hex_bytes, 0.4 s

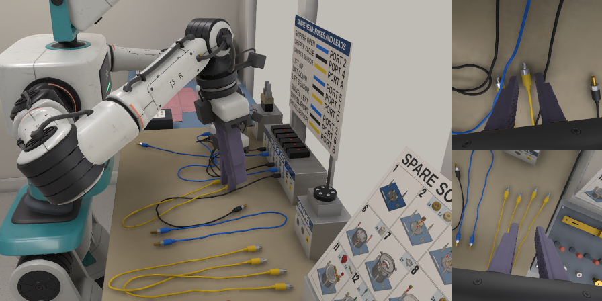R 22 395 730, 18 98 8, 39 0 -92, 27. L 12 636 1109, 0 100 0, 53 1 -85, 27. Base. Camera 1497, 0 43 90, 100 -1 0

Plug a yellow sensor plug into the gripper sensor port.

800800800800800800C987FE7FD855800800800FFB800800800
